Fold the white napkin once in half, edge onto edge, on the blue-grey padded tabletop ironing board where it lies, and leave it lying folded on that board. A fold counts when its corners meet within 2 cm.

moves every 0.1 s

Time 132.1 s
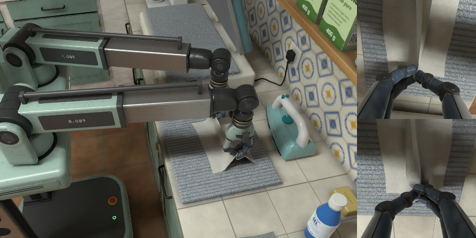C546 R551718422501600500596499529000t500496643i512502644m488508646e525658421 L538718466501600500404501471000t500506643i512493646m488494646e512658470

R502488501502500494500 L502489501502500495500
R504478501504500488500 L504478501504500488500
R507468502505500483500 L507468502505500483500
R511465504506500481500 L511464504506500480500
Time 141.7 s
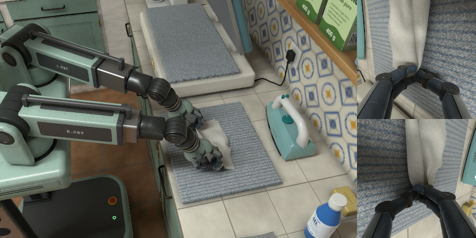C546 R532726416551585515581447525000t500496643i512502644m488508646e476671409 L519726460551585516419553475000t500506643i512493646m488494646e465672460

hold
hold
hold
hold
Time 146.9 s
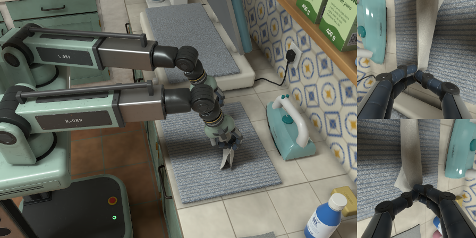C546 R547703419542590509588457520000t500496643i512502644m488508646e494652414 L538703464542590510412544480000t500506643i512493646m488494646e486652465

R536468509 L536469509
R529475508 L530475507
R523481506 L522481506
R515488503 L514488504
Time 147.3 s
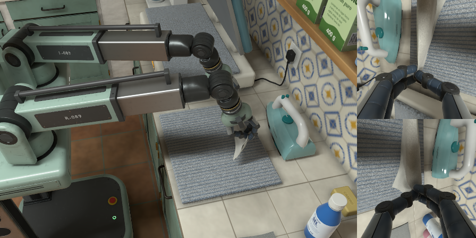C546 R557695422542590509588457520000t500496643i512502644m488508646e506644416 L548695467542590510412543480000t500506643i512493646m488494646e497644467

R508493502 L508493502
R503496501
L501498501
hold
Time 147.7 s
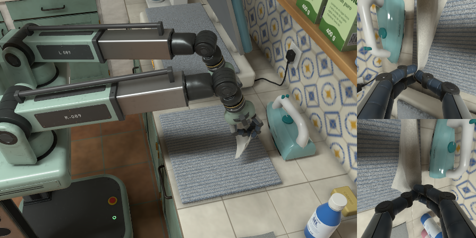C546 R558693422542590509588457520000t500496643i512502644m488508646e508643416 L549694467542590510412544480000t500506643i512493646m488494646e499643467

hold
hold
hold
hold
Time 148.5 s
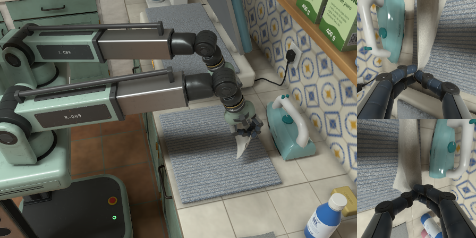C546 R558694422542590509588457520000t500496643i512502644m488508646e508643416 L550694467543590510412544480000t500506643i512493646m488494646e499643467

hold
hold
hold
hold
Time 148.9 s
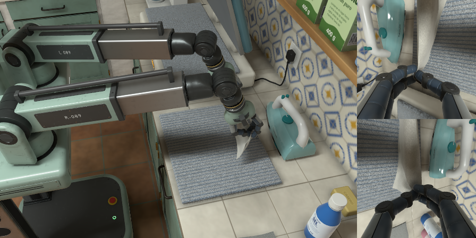C546 R558694422542590509588457520000t500496643i512502644m488508646e508643416 L550694467543590510412544480000t500506643i512493646m488494646e499643467

hold
hold
hold
hold
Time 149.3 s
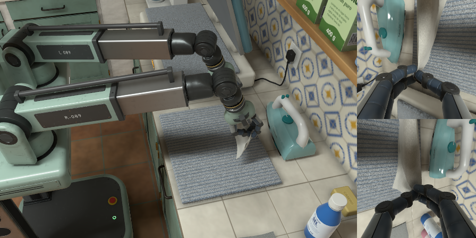C546 R558694422542590509588457520000t500496643i512502644m488508646e508643416 L550694467543590510412544480000t500506643i512493646m488494646e499643467

hold
hold
hold
hold
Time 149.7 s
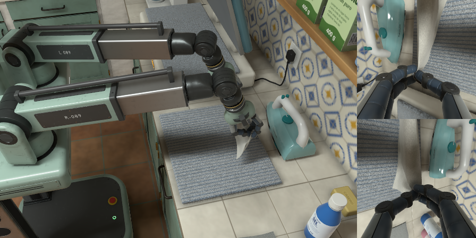C546 R558694422542590509588457520000t500496643i512502644m488508646e508643416 L550694467543590510412544480000t500506643i512493646m488494646e499643467

hold
hold
hold
hold
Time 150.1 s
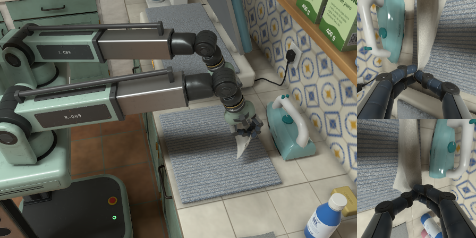C546 R558694422542590509588457520000t500496643i512502644m488508646e508643416 L550694467543590510412544480000t500506643i512493646m488494646e499643467

hold
hold
hold
hold
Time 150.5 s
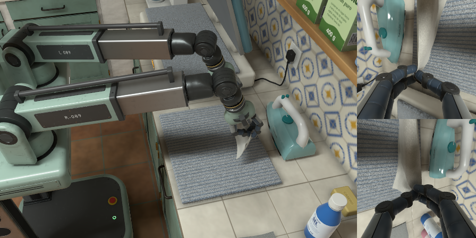C546 R558694422542590509588457520000t500496643i512502644m488508646e508643416 L550694467543590510412544480000t500506643i512493646m488494646e499643467

hold
hold
hold
R503501501502500494500 L503501501501500495500
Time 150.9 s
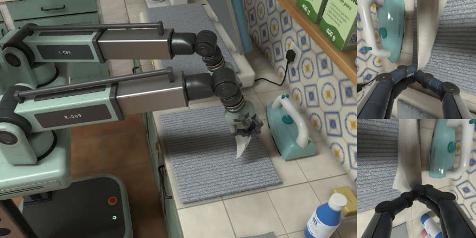C546 R559694422542590509588457520000t500496643i512502644m488508646e508643416 L550694467543590510412544480000t500506643i512493646m488494646e499643467

R507504502503500489500 L507504502502500489500
R510509502504500485500 L510509502503500485500
R510512502503500484500 L510512502504500484500
R505515501503500486500 L505515501503500486500
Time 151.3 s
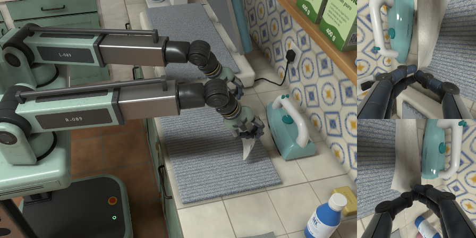C546 R562697423557581513579441518000t500496643i512502644m488508646e503649415 L553697468558581513421559482000t500506643i512493646m488494646e495649466

R497516500502500489500 L498517500502500489500
R486517498 L486517498
R477517496 L477516496
R468517494500500500500 L468517494500500500500
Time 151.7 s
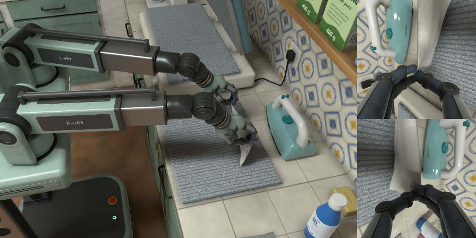C546 R557703422563576514574435517000t500496643i512502644m488508646e495657414 L548704467563576514426565483000t500506643i512493646m488494646e487657465

R463519492500500502500 L463519492500500502500
R462522492499500504500 L461522491499500504500
R463526492499500506500 L463526492499500506500
R466529493498500506500 L466529493499500506500
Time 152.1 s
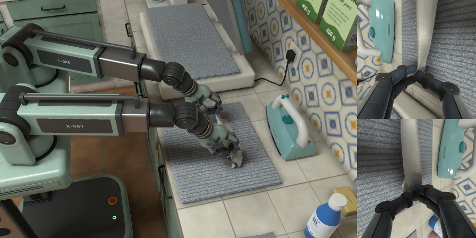C546 R544712419560579514577439517000t500496643i512502644m488508646e483663412 L535712464560579513423561483000t500506643i512493646m488494646e476663464

R468530493498500506500 L469531494499500507500
R473529495498500506500 L473529495498500506500
R478525496499500506500 L477526495498500506500
R484520497499500505500 L483520496499500505500
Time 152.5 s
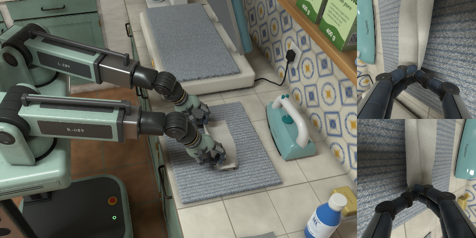C546 R534722417554583512581445518000t500496643i512502644m488508646e477669411 L525723462554583512419555482000t500506643i512493646m488494646e469669463

R489515497499500504500 L489515498
R494509499 L494509499500500502500
hold
L499500500499500501500
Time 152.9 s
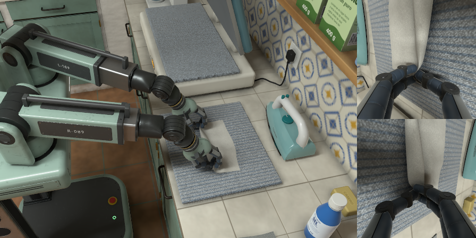C546 R532726416552585511583447519000t500496643i512502644m488508646e475671410 L523726461552585512417553482000t500506643i512493646m488494646e468672463

R500500500
hold
hold
hold
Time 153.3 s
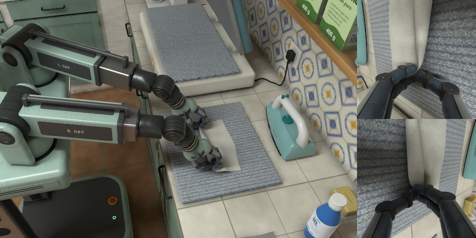C546 R532726416552585511583447519000t500496643i512502644m488508646e475671410 L523726461552585511417553481000t500506643i512493646m488494646e468672463

hold
hold
hold
hold
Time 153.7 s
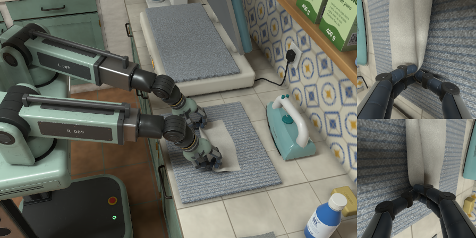C546 R532726416552585511583447519000t500496643i512502644m488508646e475671410 L523726461552585511417553481000t500506643i512493646m488494646e468672463

hold
hold
hold
hold
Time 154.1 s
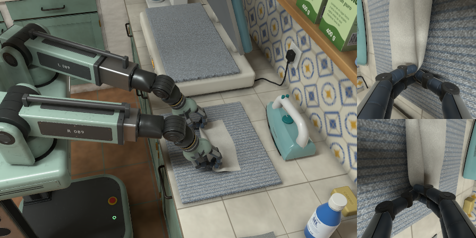C546 R532726416552585511583447519000t500496643i512502644m488508646e475671410 L523726461552585511417553481000t500506643i512493646m488494646e468672463

hold
hold
hold
hold
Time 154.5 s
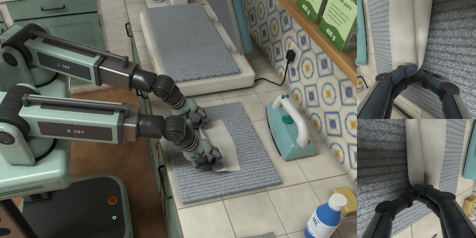C546 R532726416552585511583447519000t500496643i512502644m488508646e475671410 L523726461552585511417553481000t500506643i512493646m488494646e468672463

hold
hold
hold
hold
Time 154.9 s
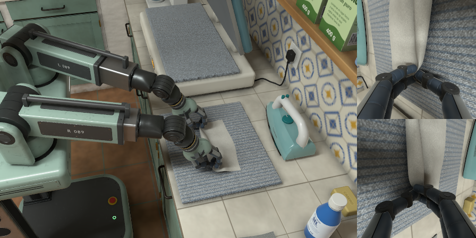C546 R532726416552585511583447519000t500496643i512502644m488508646e475671410 L523726461552585511417553481000t500506643i512493646m488494646e468672463

hold
hold
hold
hold
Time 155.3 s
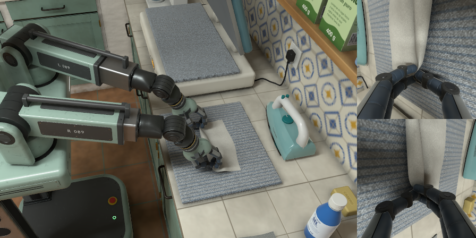C546 R532726416552585511583447519000t500496643i512502644m488508646e475671410 L523726461552585511417553481000t500506643i512493646m488494646e468672463

hold
hold
hold
hold
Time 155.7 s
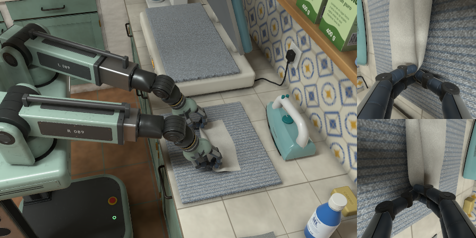C546 R532726416552585511583447519000t500496643i512502644m488508646e475671410 L523726461552585511417553481000t500506643i512493646m488494646e468672463

hold
hold
hold
hold
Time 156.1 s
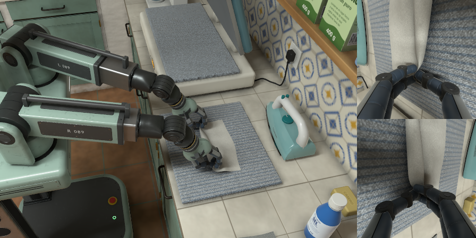C546 R532726416552585511583447519000t500496643i512502644m488508646e475671410 L523726461552585511417553481000t500506643i512493646m488494646e468672463

hold
R498500500 L499500501
R497500500t500505498i500499500m500493497 L498501500t500495497i500506497m500505497
R496499500t500494501i500507502m500501499 L497500500t500504501i500498500m500497500
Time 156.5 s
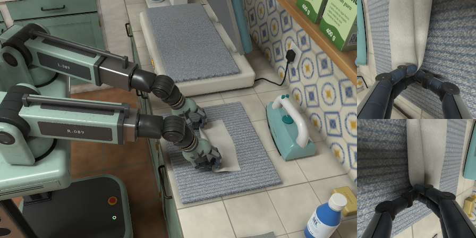C546 R531726416552585511583447519000t500496643i512503644m488508646e475672410 L523726461552585511417553481000t500506643i512493646m488494645e468672463

R497498500t500490502i500511503m500505500 L496498500t500509502i500493500m500492501
R497497499t500482502i500518502m500512500 L496497500t500516502i500487500m500486501
R496496499t500491502i500509502m500507501 L496496499t500509502i500492501m500492501
R496495499t500489500i500511500m500511500 L496495499t500510501i500490501m500490501
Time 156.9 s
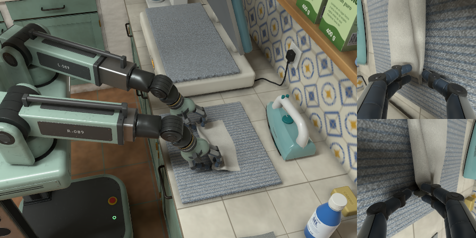C546 R530725416552585511583447519018t500482646i512517647m488517647e474671410 L521725461552585511417553481019t500519645i512483646m488483646e466672463

R496494500t500495500i500506500m500505500 L496494499m500494500
R496491500500500501500t500491500i500509500m500509500 L496491500500500501500t500508500i500491500m500492500
R496488499500500502500t500495500i500506500m500505500 L496488499500500502500t500504500i500495500m500495500
R496481499499500505500t500493500i500508500m500507500 L496481499499500505500t500507500i500493500m500493500
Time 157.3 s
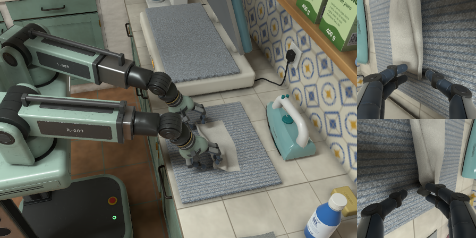C546 R529722415550586511583448519035t500473646i512525647m488525647e473669410 L520722460550586511416552481034t500526646i512475647m488475647e465669463

R496473499498500508500t500495500m500505500 L496474499498500507500
R496463500497500511500t500493500i500507500m500507500 L496464500498500511500t500507500i500493500m500493500
R496456500497500513500 L496456500497500513500
R496453500497501515500t500494500i500506500m500507500 L497453500497500515500t500506500i500493500m500493500
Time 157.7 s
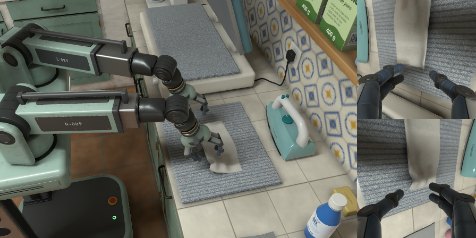C546 R527709415538592508590461520049t500466646i512532647m488532647e477657411 L518709460538592509410539480049t500533646i512468647m488468647e470657463

R497455500497501515500t500495500i500505500 L497455500497500515500t500505500
R498462500497500514500t500493500i500507500m500507500 L498462500497500514500t500507500i500493500m500493500
R499472501498500511500t500495500 L499471500498500511500
R500483501 L500483500i500497500
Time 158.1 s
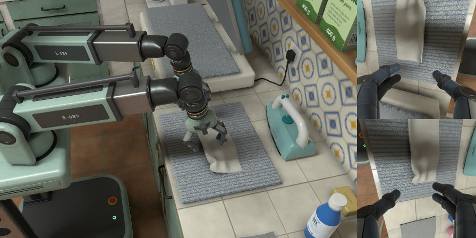C546 R526696415523597505595476521062t500460646i512539647m488539647e486643412 L517696460523597506405524479062t500540646i512461647m488461647e478643464

R500492501499500503500 L500493500499500503500
hold
L500499501
hold
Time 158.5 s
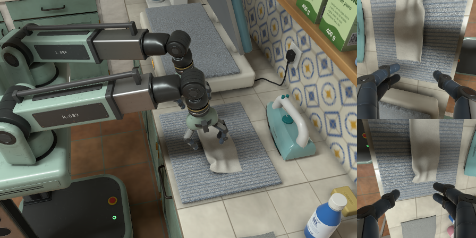C546 R526695415522597505595478521063t500459646i512540647m488540647e488641413 L517696460522597505405522479063t500541646i512461647m488461647e480641464

hold
hold
R500500500
hold
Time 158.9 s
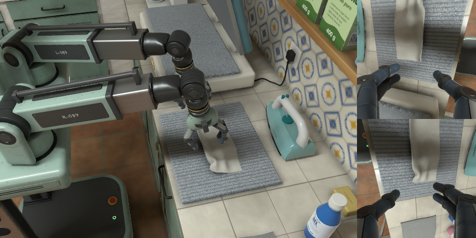C546 R526695415522597505595478521063t500459646i512540647m488540647e488641413 L517696460522597505405522479063t500541646i512461647m488461647e480641464

R500500500
hold
hold
hold
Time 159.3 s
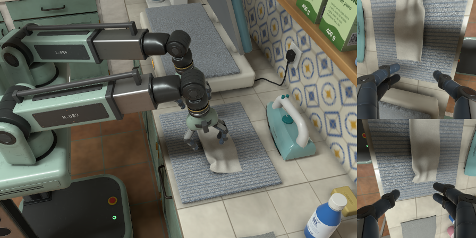C546 R526696415522597505595478521063t500459646i512540647m488540647e488641412 L517696460522597505405522479063t500541646i512461647m488461647e480641464

hold
hold
hold
hold
